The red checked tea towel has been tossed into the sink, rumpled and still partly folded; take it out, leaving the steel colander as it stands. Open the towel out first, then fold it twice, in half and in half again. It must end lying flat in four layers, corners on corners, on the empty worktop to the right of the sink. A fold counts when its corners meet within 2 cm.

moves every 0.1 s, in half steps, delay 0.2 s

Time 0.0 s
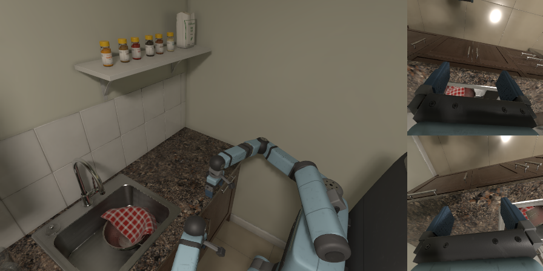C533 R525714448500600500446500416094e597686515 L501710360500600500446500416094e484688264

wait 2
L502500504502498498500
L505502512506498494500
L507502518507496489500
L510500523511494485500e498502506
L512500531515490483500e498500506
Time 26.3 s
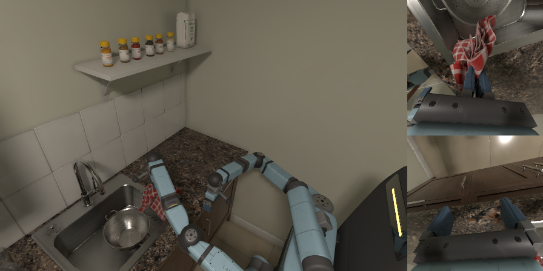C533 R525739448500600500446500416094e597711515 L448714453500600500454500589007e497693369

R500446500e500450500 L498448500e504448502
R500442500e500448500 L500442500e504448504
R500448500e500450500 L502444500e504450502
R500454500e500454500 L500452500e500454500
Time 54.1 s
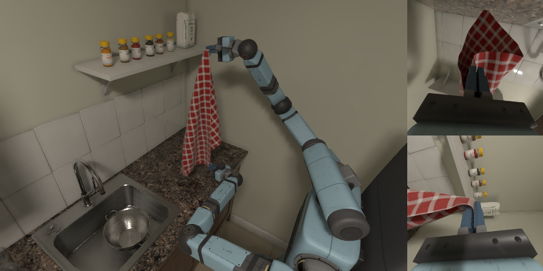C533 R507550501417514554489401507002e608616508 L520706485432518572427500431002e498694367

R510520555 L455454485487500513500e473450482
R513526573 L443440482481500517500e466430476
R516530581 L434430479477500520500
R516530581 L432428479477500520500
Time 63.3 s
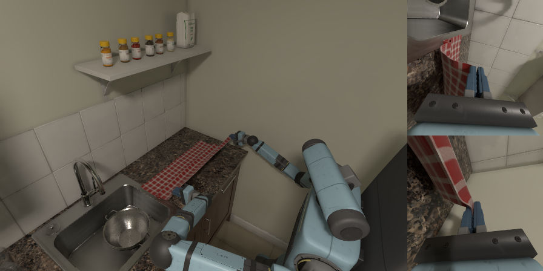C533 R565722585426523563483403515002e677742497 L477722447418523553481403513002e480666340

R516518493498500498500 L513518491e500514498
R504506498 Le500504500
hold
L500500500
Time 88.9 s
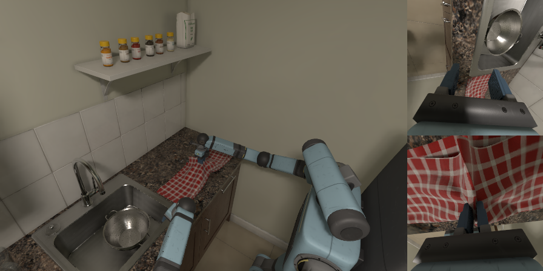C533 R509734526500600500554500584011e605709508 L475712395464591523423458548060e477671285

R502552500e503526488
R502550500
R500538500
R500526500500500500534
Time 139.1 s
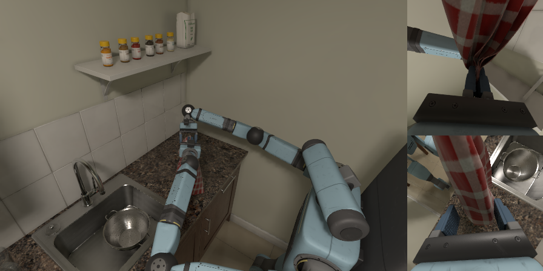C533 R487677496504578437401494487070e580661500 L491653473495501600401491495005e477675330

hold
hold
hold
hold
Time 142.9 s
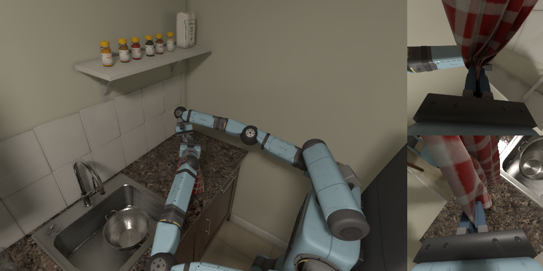C533 R486679497522582448404509473005e567647480 L491653473495501600401491495005e477674330

hold
R502500500500500500490
hold
hold
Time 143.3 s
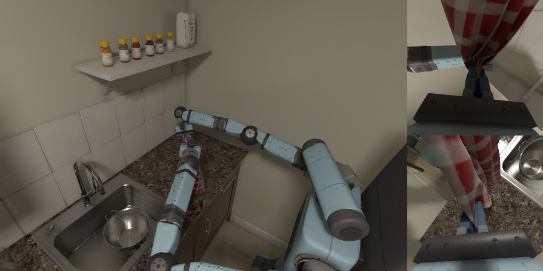C533 R486679497522582448404509473005e567647481 L491653473495501600401491495005e477674330

hold
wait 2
R497494508504504504500 L496502506500502502500
R493490519509508507500 L491504513496502504500
R490484533515512513500 L483504519492502507500
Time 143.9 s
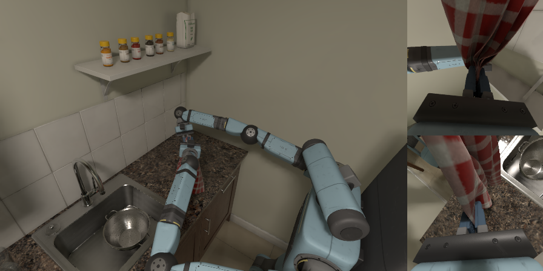C533 R486679497522583448404509473005e568646482 L491653473496500600401491496005e477674330

R487480543521516518500e528468532 L478504526491504509500
R483474547524518520500e534468532 L476506530491504511500
R484474549524518520500e530468528 L476508530489502511500
R484474549524518520500e530466526 L474508528489502511500
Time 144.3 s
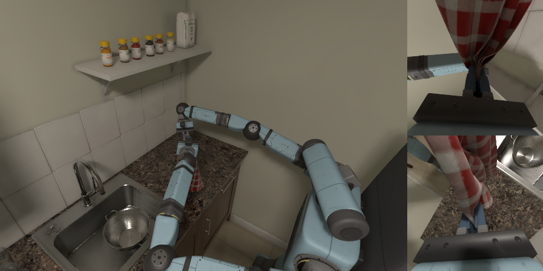C533 R484676505508590458401501484005e573640487 L487654478498505600401485499005e478661333

R484474549524518522500e532470528 L474508528489504511500
R484474549524518522500 L476506528489504511500
R486474549524518520500 L474506528489502513500
R486472549524520520500 L472506528489502513500
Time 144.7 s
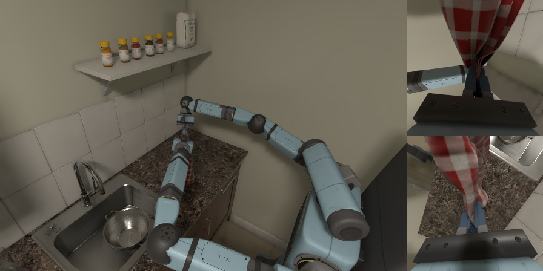C533 R480670515489596475401487496005e579633492 L482656484500513599403477503005e483639340

R484472549524518522500e526480520 L472506528489504511500
R481478547522518522500 L470506528491504513500
R477486542520516523500 L468510526493502517500
R466496535516514525500 L460514523497504520500
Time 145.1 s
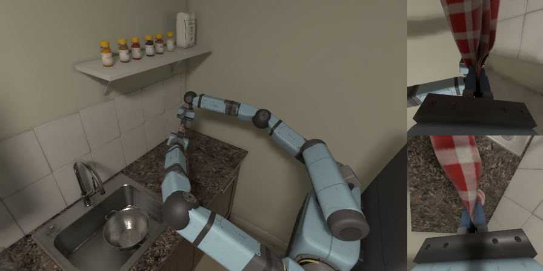C533 R477664526471596495404472506005e584629495 L475657491501521598405468508005e495621352

R456508525512512525500 L451516520500506524500
R452516524510510525500 L447518520502506526500e494544529
R452516524510510527500 L447518522504504528500
R454514523510510527500 L447518520506504528500
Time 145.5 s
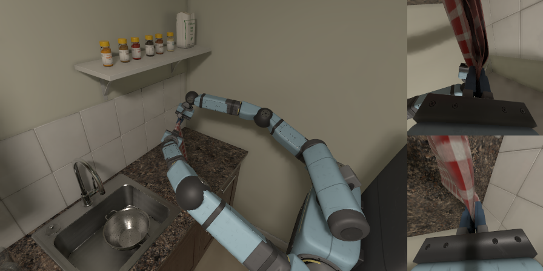C533 R469664533455589509412454512005e583631495 L466660496501522597412453512005e498625360

R457514521508508527500 L453516519504506526500e496560528
R467510518508506522500 L463512515503504520500
R477508512505506514500 L475508510503502514500
R488502505503504508500 L486502503
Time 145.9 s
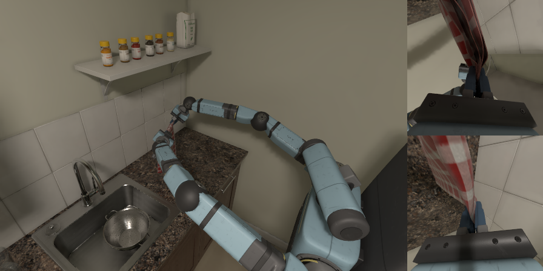C533 R459667538439577518424437513005e581636495 L456664500501520598424437514005e497637366

hold
L502498498500500502500
hold
hold
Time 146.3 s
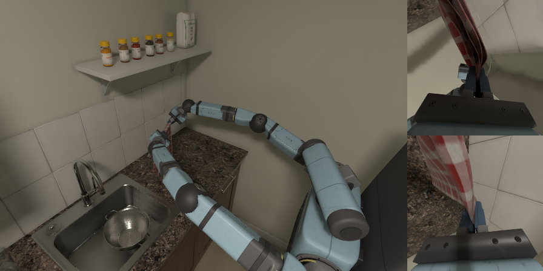C533 R457668539436574521427433514005e580637495 L453665501501519598427433514005e497639367

hold
L500500500
hold
hold
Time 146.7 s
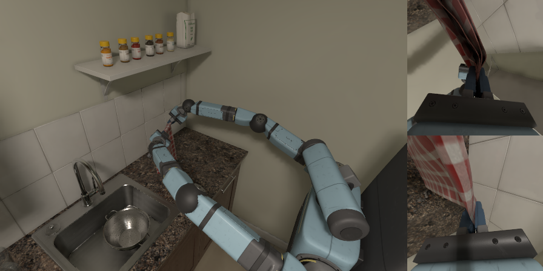C533 R457668540436574521427433514005e580637495 L453665501501519598427433514005e497639367

hold
hold
hold
hold
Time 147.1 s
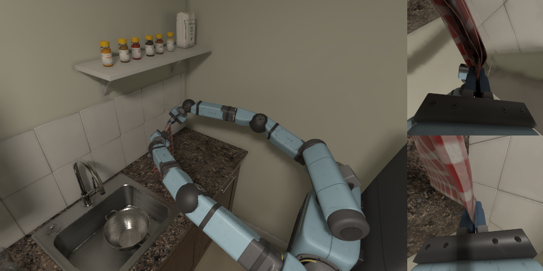C533 R457668540436574521427433514005e580637495 L453665501501519598427433514005e497639368

hold
hold
hold
hold
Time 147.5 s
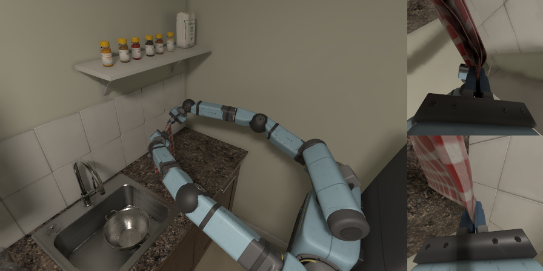C533 R457668540436574521427433514005e580637495 L453665501501519598427433514005e497639368

hold
hold
hold
hold
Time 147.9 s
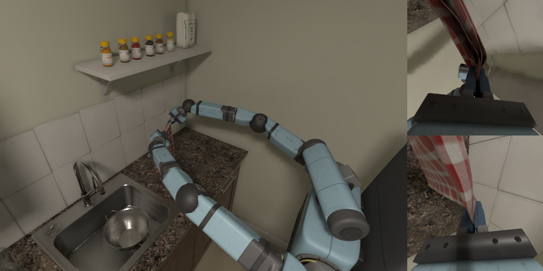C533 R457668540436574521427433514005e580637495 L453665501501519598427433514005e497639368

hold
hold
hold
hold
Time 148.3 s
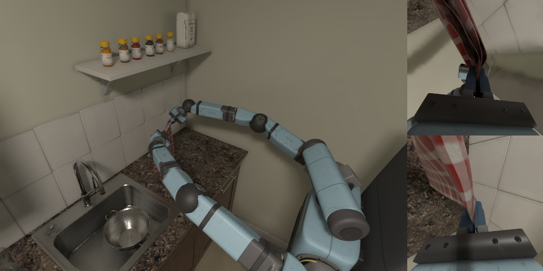C533 R457668540436574521427433514005e580637495 L453665501501519598427433514005e497639368

hold
hold
R496502500500500504500 L496502500500500504500
R492506503501500510500 L492506501501500510500
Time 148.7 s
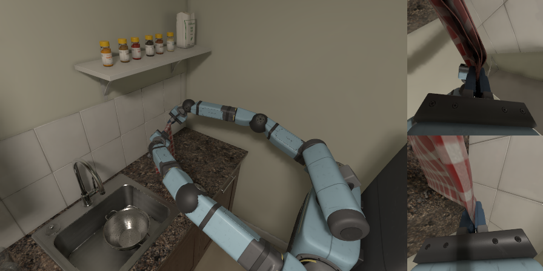C533 R457668540436574521427433514005e580637495 L453665501501519598427433514005e497639368

R486512503503502516500 L486512503503500516500
R482516505505502520500 L480516505505502520500
R482516505504502522500 L480520503504502522500
R482516505504502524500 L480520503504502522500
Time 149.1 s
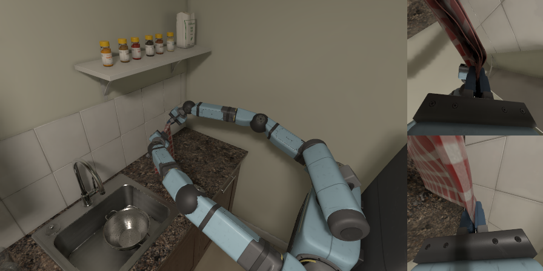C533 R455670540430568523433427513005e582638497 L451666502500517599433427513005e497643369

R482514503506502524500 L480518505506500522500
R480514503506500524500 L480518505506500522500
R480514505504500522500 L480518503504502522500
R482514505504502522500 L480518503504502522500
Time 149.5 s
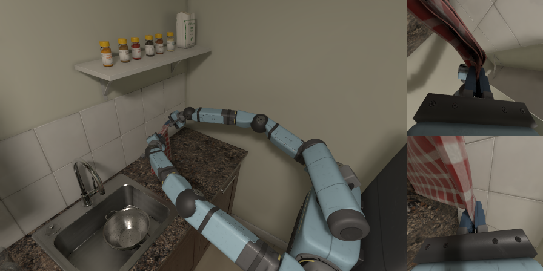C533 R451673541420554526446416511005e583641499 L447671503499514599446416511005e497651372

R488512503503502518500 L484512503503500518500
R492506501503502512500 L490508503503500512500
R496500500
R498500500500500502500
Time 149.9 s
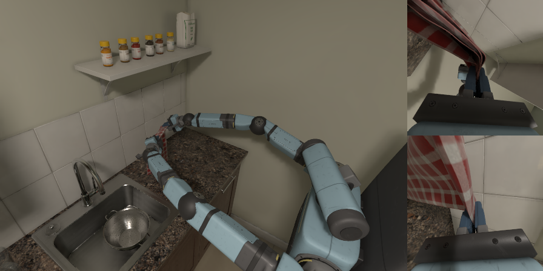C533 R447676542414542528459409509005e582643499 L443674503498511599459409509005e499657375

R500500500
L500500500
hold
hold
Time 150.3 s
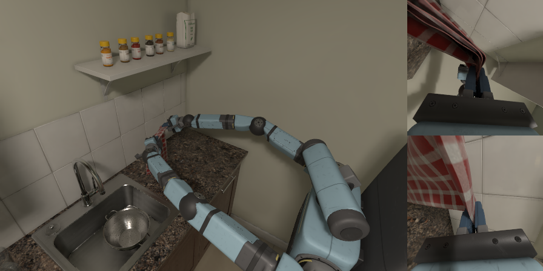C533 R447676542413541528460409509005e582644499 L442674504498511599460409509005e499658375

hold
hold
hold
hold
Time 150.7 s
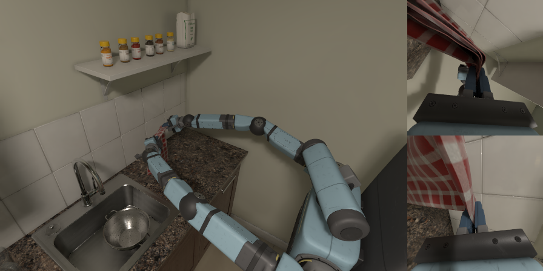C533 R447676542413541528460409509005e582644499 L442674503498511599460409509005e499658375

hold
hold
hold
hold
hold
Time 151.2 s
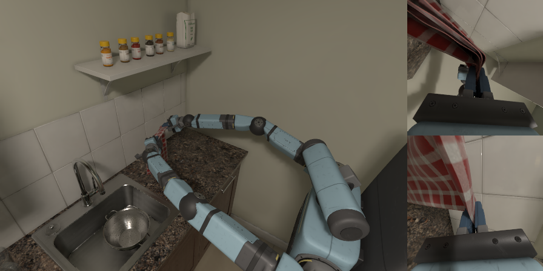C533 R447676542413541528460409509005e582644499 L442674503498511599460409509005e499658375

hold
hold
R506506500 L508508497
R516514497 L516516497
R528524494e521468511 L526524494
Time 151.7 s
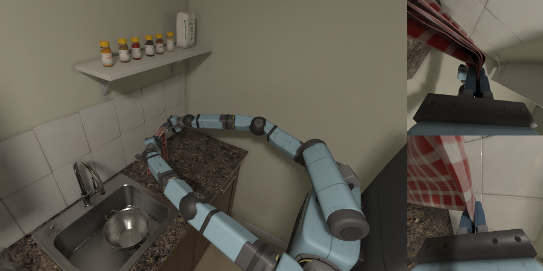C533 R447676542413541528460409509005e582643499 L442675503498511599460409509005e498658374

R533530492e521460507 L533530492
R532526494e514460499 L531524492500502502500
R524518494e508466493 L524516494
R522516494e512478501 L520514495
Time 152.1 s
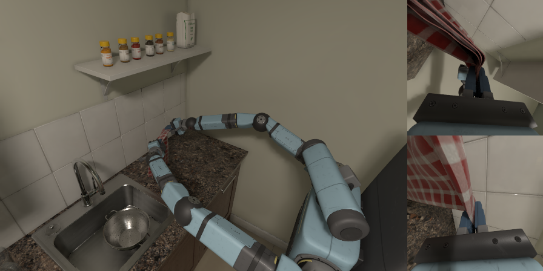C533 R453682541413540528460409509005e586635500 L448680502498511599460409509005e493658367

R522514496e519494517 L520514495
R526518496e535516540 L526516496
R536524493e557540564 L536522493
R544526493e565550569 L543528491
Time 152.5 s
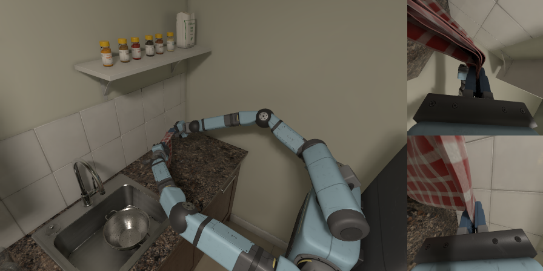C533 R458685539413541528460409509005e591633504 L453683501498510599461408509005e491659363

R546526493e562544558 L547530491
R545526491e553534544 L545530489500500498500
R545530489e549528537 L543530489
R543532491500500498500e547532533 L545532491
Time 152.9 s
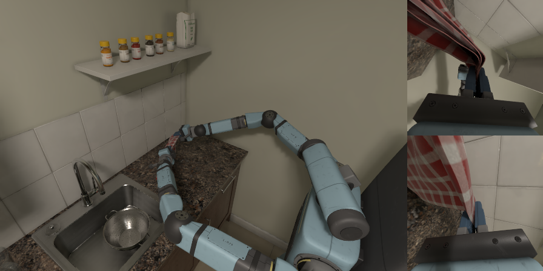C533 R467691538413541528460409509005e604642516 L463689499498511599461409509005e487666357

R543532491e542530529 L543532491
R538528493e540524523 L539528491500500498500
R528520494 L529520492
R518512495 L518512495
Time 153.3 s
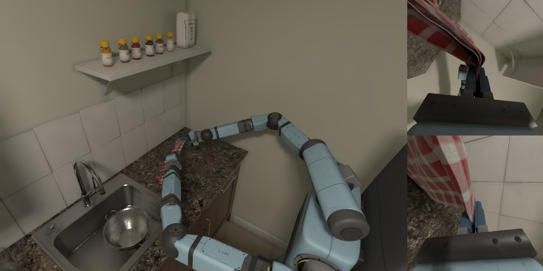C533 R477698535414542528459409509005e613648522 L472696497498511599460409509005e485677352

hold
hold
hold
R500500500
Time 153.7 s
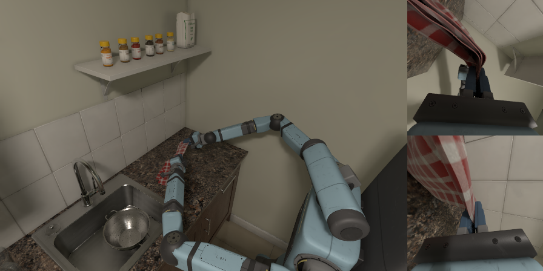C533 R480700535414542528459409509005e616650524 L475698496498511599459409509005e485680351

hold
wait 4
R501502492 L501500492
R501502484 L501502484
R500504472500500498500 L500504472
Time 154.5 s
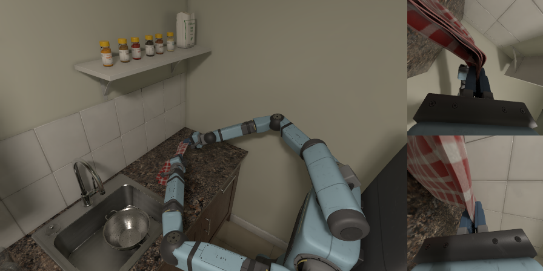C533 R480700534414542528459409509005e616650524 L476698495498511599459409509005e485680350

R499504464 L499504462
R503504460 L503504460
R509506461 L507504461
R513506465 L513506465
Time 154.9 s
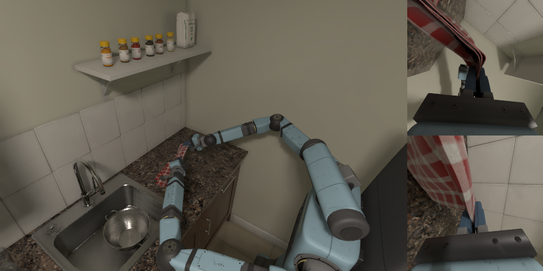C533 R481701527414543528458410509005e615651524 L476699488498511599459409509005e482683343

R516506467 L518506467
R514504473 L514506473
R511504481 L511504481
R505502492e502494500
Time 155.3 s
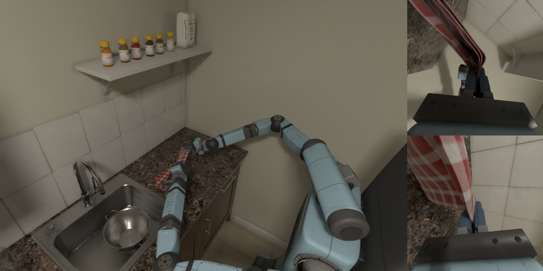C533 R484702520414543528458410509005e617653525 L479700481498511599459409509005e481688335

hold
L500498500
hold
hold
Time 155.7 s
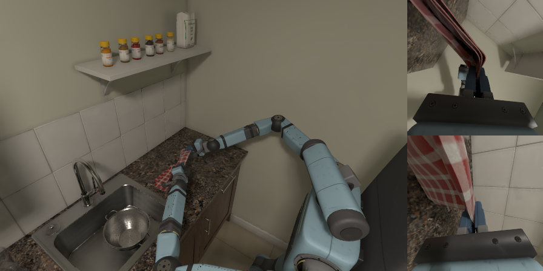C533 R484703518414543528458410509005e618653525 L480701480498511599459409509005e481689334

R500500500
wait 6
R498496506500498500500 L500498506
R497492514500496500500 L501492514500498500500
R496486526500496500500 L504486524500494500500
R496482532500494502500 L504482532500494500500
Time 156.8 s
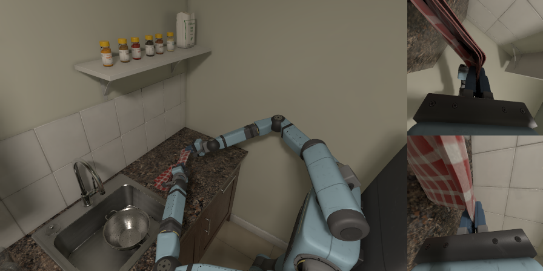C533 R484702519414543527458410509005e618652525 L480700481498511599459409509005e481689335

R495480536500492502500 L503482536500492500500
R495480538500492500500 L505480538500492502500
R495480536500494500500 L505482536500492502500
R494482532500494500500e500488498 L502482532500494500500
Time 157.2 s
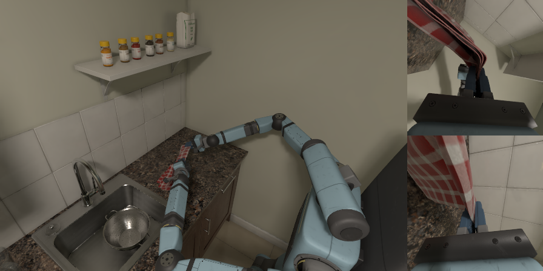C533 R483699527412542523458409507005e619648524 L481697488493511599458409507005e484690343

R496486526 L504486526500494500500
R497490520500498502500 L503490518
R499494508 L501496508
L498496502
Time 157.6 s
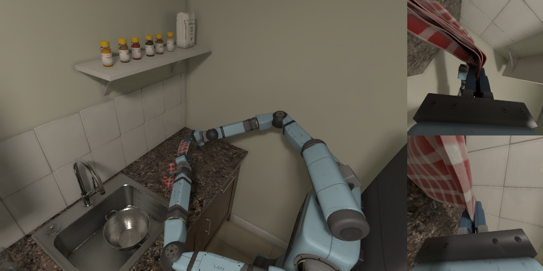C533 R482695533412542519458409505005e618645524 L482693494489511599458409506005e486690349

hold
hold
R500500502500498500500
hold
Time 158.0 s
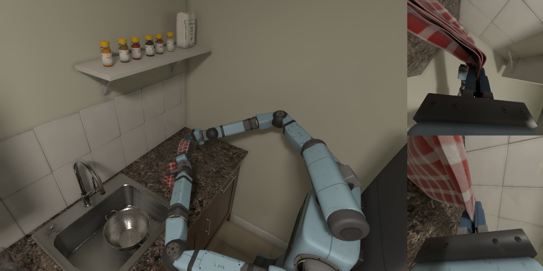C533 R482695534411542519458409505005e618645524 L481693495488511599458409505005e486690349

hold
hold
hold
hold
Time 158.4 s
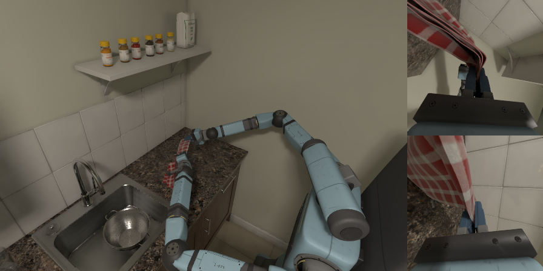C533 R482695534411542519458409505005e618644524 L481693495488511599458409505005e486690349

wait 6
R506506502500500498500 L508506501500498500500
R514514505500498494500 L518514505
R523522508499496490500e506474496 L529522510502496498500
R531530510499494488500e506472496 L537528511502494498500
R535534511499494488500e508472495 L541532511500492498500
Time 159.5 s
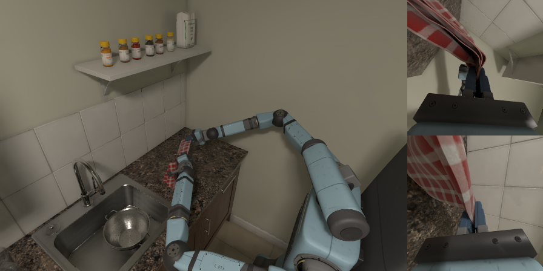C533 R484697535412545518455411505005e619641523 L484695496487511599458409505005e489696351

R537534509499496488500e508474495 L541532511500494498500
R539532507499496488500e512486501 L541532507500494498500
R539532507499496490500e521498507 L544532505500496498500
R540534505499496492500e523506510 L544532505502496498500
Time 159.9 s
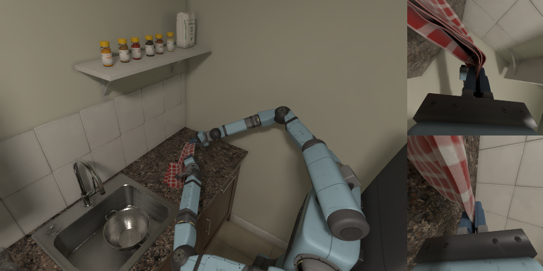C533 R492704537416553514447415503005e621637523 L493702498483511598456410503005e496709354

R540534503501496492500e529514514 L545532507502496498500
R540534503501496492500e531520516 L544532505500496498500
R540534503499496492500e533522516 L544534505
R540534503499498492500e537530517 L542534503500498498500
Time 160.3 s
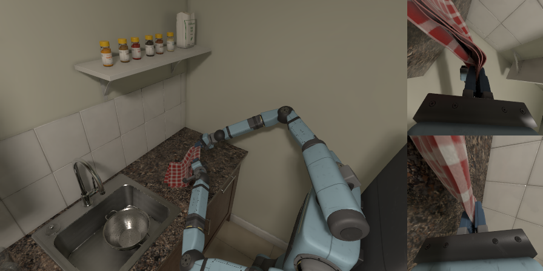C533 R500711538420558512442419501005e628640526 L502709499480511597454411501005e504720356

R540536503499498492500e539534517 L542534503500496498500
R538536503500498494500e535536515 L542534505500496498500
R536540503500498494500e533538514 L538538505500498498500
R534542504499498492500e531540512 L536540503502500498500
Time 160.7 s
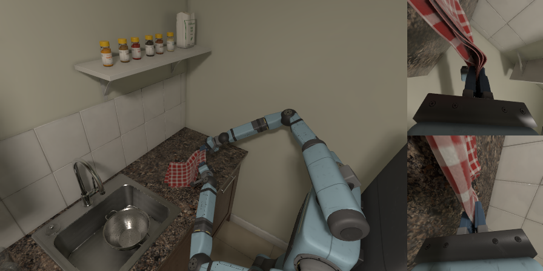C533 R509719539423563510437422501005e636647529 L512716500478512597453412500005e512728357

R534542504499498492500e531536510 L536542501502498496500
R534540502500498494500e529536508 L536542503
R534540502500498494500e529536508 L534540504500498498500e544534503
R526532502500498494500e520526505 L526530502e536524501
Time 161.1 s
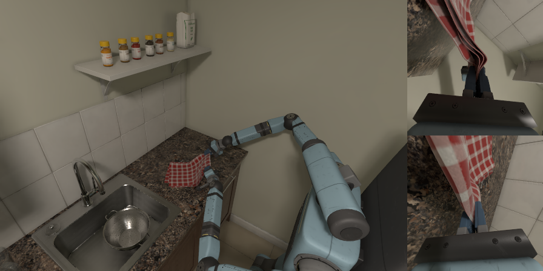C533 R517728539426567509433426500005e642655532 L520725501477512597451413499005e521737358

R516520501 L518518501e526514500
R508510501502500498500 L508512499500500498500e512508499
Le504502500
hold
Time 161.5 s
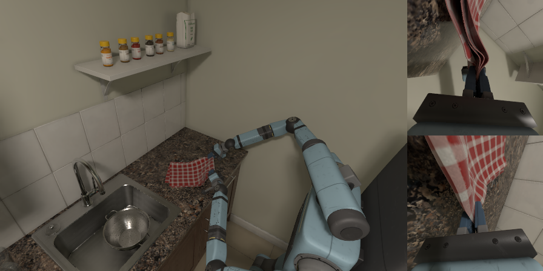C533 R522734540428569508431428499005e645658532 L525731501477513596450413499005e527740358

R500500500
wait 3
R504506500 L502504500
R506514500500500498500 L506508500
R510522499500500496500 L508512499
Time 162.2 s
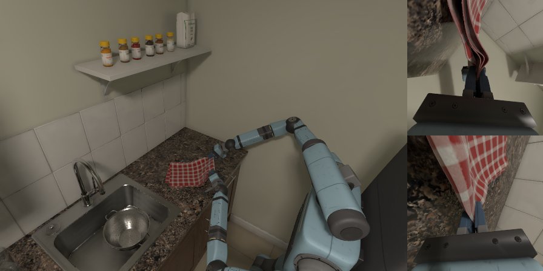C533 R522734540428569508430428499005e645659532 L525731501477513596450414499005e527740358

R512528501500500494500 L510516499
R514530501500500494500 L510518499
R514532499500500494500 L510518501500500502500
R514532499500500494500 L512518499
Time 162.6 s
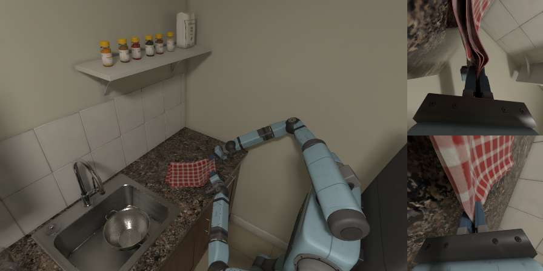C533 R525740540431572508428430499005e645660532 L527734501477513596449414499005e530743357

R514530501500500494500 L512518499
R510522501502500494500 L508514499
R506516500 L506514500
R502510500
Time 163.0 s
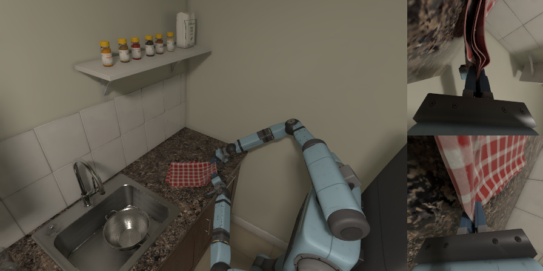C533 R528746540434574508425434499005e645662532 L530737501478514596452412502005e530743358

Re508512501
hold
hold
hold
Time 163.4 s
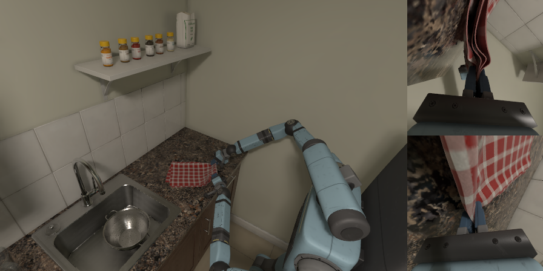C533 R528748539435575508425434499005e646664533 L530738501478515596453412503005e530742358

R500500500500502500525 L500508498507496491526
hold
hold
hold
